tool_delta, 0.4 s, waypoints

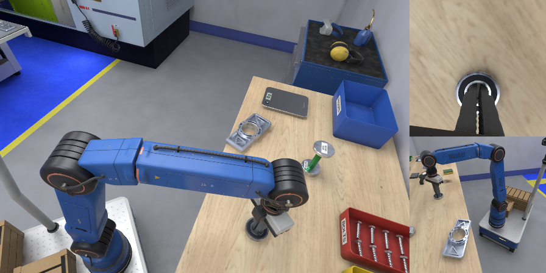R 210 718 269, -1 100 0, 43 0 -90, 4. Camera 731, 5 74 67, 100 -6 0

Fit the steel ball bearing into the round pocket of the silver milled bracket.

R500499496500501500521
